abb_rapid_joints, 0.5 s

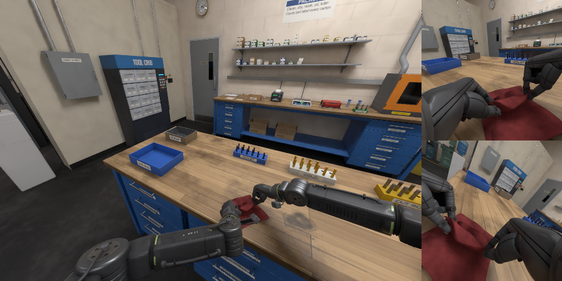R joints 50 81 -69 111 70 -27 26, 500 -323 913, 11 24 -96, 96 21 16, 0, tips 14 31 105, 14 43 105, 5 38 52, -8 36 47, -18 35 43. L joints 61 -4 -93 89 3 -71 126, 476 -234 909, 23 -60 -77, -97 -17 -16, 0, tips 14 -34 106, 14 -45 106, 5 -38 53, -9 -36 47, -18 -35 42. Torso joints 732. Camera 142 -27 1432, 86 -23 -46, -26 -97 0
T_ROB_R: MoveAbsJ [49.5,81.2,-69.2,110.6,69.8,-26.5,25.9], vmax, fine, tool0;
T_ROB_R: g_MoveTo 0.0;
T_ROB_R: Set_thumb [13.6,31.4,105.3];
T_ROB_R: Set_index [13.9,43.1,105.5];
T_ROB_R: Set_middle [5.2,38.0,52.5];
T_ROB_R: Set_ring [-8.4,35.9,46.9];
T_ROB_R: Set_little [-18.0,35.0,43.1];
T_ROB_L: MoveAbsJ [60.7,-4.4,-92.8,88.8,3.4,-70.9,125.7], vmax, fine, tool0;
T_ROB_L: g_MoveTo 0.0;
T_ROB_L: Set_thumb [13.8,-33.6,105.8];
T_ROB_L: Set_index [14.0,-45.5,106.2];
T_ROB_L: Set_middle [5.5,-37.6,53.1];
T_ROB_L: Set_ring [-8.9,-35.9,46.8];
T_ROB_L: Set_little [-18.5,-35.3,42.4];
Set_torso [732.1];

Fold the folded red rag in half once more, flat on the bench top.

T_ROB_R: MoveAbsJ [44.5,83.5,-68.5,114.9,49.1,-23.8,48.2], vmax, fine, tool0;
T_ROB_R: Set_thumb [15.0,53.5,96.4];
T_ROB_R: Set_index [18.0,22.7,95.4];
T_ROB_R: Set_middle [5.2,37.5,52.7];
T_ROB_R: Set_ring [-8.5,35.9,46.7];
T_ROB_R: Set_little [-17.7,35.1,43.2];
T_ROB_L: MoveAbsJ [57.6,-2.8,-92.3,89.5,-0.5,-67.6,122.8], vmax, fine, tool0;
T_ROB_L: Set_thumb [15.0,-57.3,96.2];
T_ROB_L: Set_index [18.0,-23.0,96.0];
T_ROB_L: Set_middle [5.5,-37.6,53.0];
T_ROB_L: Set_ring [-8.6,-35.7,46.9];
T_ROB_L: Set_little [-18.0,-34.9,42.7];
